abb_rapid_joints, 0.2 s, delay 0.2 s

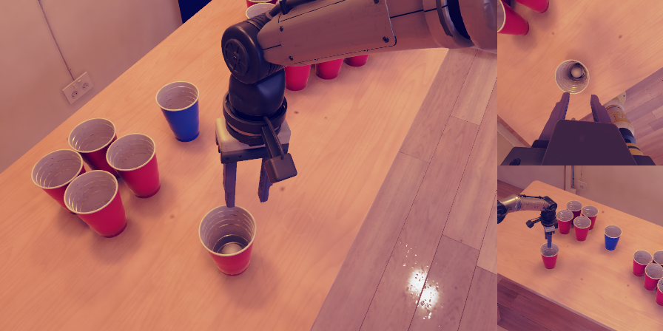R joints -32 18 16 89 7 53 28, 379 261 217, 0 11 -99, 0 -99 -11, 36. Camera 69 307 674, 62 -11 -78, -23 -97 -5
MoveAbsJ [-31.6,18.4,16.4,88.6,6.9,53.3,27.6], vmax, fine, tool0;
g_MoveTo 36.3;

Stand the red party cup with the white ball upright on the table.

MoveAbsJ [-27.5,20.8,21.7,91.0,14.7,42.1,16.9], vmax, fine, tool0;
